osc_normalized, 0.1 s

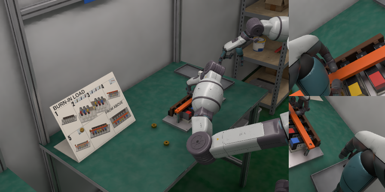R 521 -476 185, 0 0 -100, 97 25 0, 72, tips 21 -5 154, 21 120 155, 9 55 92. L 657 -189 88, -1 -1 -100, -95 30 0, 9, tips 24 -36 133, 27 -75 135, 9 -56 79. Base. Camera 289 1453 1176, 32 -78 -54, -93 -36 -3

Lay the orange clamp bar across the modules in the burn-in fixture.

[0.000, 0.000, 0.000, 0.000, 0.000, 0.000, -0.20, 0.000, 0.000, 0.000, 0.000, 0.000, 0.000, 0.000, 0.000, 0.000, 0.000, -0.001, -0.020, -0.009, 0.004, 0.000, 1.00, 0.000, 0.000, 0.000, 0.000, 0.000, 0.000, 0.000, 0.000, 0.000, 0.000, 0.000, 0.000]
